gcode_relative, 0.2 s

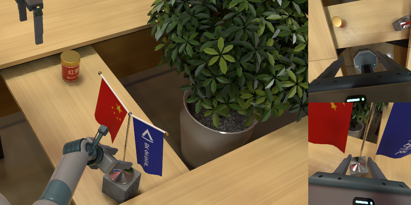R 637 -396 870, 70 14 -70, 19 -98 0, 65. L 519 62 1133, 0 0 -100, 0 -100 0, 128. Camera 90 -1159 2115, 45 54 -71, 84 -53 13

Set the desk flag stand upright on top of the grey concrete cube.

T1 G91 G1 X-31.2 Y-5.8 Z21.5 A0.0 B0.0 C0.0 S69.7
T2 G91 G1 X0.0 Y0.1 Z0.0
